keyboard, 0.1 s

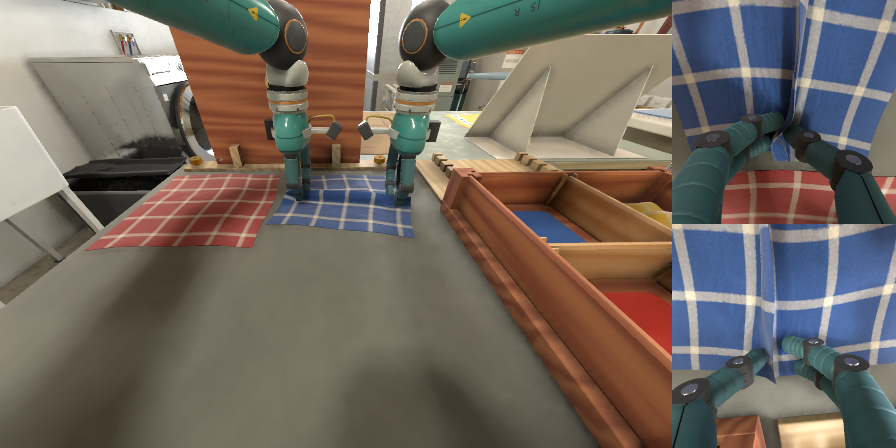R 119 222 383, 0 100 2, 4 -2 100, 19, tips 0 -24 145, 12 6 147, -12 16 146. L -73 222 390, 0 100 2, -4 2 -100, 4, tips 0 8 146, 12 -8 147, -12 -19 147. Base. Head 0 38. Camera 240, 0 62 79, 100 0 0

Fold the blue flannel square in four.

R> x2 L> x4 thumb 0 -1 0 index 0 2 0
